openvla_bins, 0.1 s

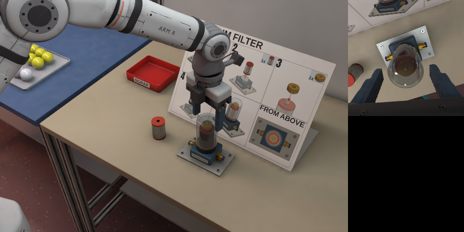R 86 5 965, 4 74 67, 64 50 -59, 72. Base. Camera 799, -3 -74 -67

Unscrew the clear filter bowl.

129 137 135 128 128 129 167 128 128 128
